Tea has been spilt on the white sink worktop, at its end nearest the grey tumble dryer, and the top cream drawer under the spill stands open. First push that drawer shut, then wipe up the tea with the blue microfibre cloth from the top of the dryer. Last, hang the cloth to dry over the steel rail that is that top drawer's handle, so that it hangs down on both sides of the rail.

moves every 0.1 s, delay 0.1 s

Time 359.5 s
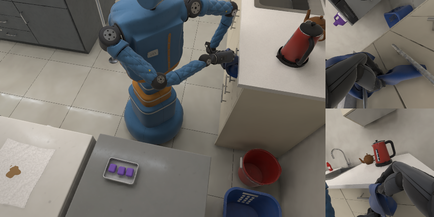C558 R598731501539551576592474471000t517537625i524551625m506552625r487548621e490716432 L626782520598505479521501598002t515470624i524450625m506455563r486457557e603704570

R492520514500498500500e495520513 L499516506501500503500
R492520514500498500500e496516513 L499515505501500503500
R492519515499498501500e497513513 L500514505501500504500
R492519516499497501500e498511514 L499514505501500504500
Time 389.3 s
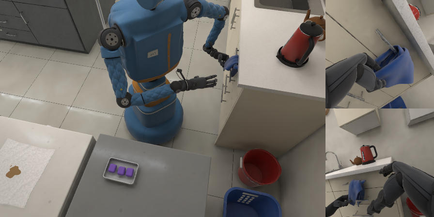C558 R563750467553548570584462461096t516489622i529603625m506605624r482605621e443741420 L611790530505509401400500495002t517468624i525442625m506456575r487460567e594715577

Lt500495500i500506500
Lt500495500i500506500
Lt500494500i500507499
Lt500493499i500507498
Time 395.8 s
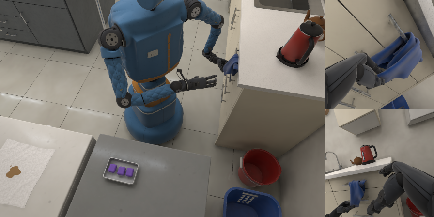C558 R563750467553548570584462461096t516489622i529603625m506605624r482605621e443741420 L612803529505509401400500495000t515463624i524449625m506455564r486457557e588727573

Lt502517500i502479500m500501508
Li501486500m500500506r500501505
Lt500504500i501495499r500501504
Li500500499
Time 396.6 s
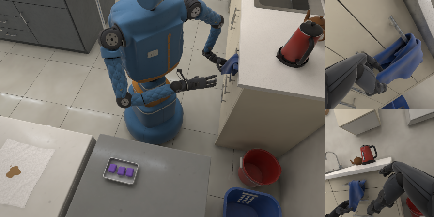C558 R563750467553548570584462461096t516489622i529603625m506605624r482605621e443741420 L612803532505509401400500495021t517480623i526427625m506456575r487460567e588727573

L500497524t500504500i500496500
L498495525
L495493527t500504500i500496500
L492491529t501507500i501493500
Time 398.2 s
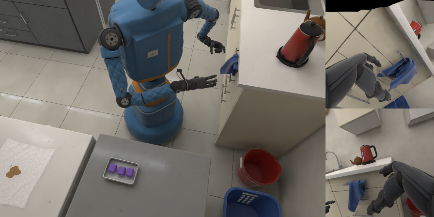C558 R563750467553548570584462461096t516489622i529603625m506605624r482605621e443741420 L603793567505509401400500495054t517501623i528406625m506456575r487460567e581724585

hold
hold
hold
hold
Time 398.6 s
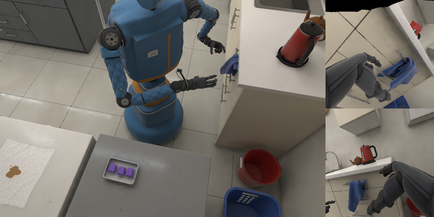C558 R563750467553548570584462461096t516489622i529603625m506605624r482605621e443741420 L603793567505509401400500495054t517501623i528406625m506456575r487460567e581724585

hold
hold
hold
hold
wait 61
done
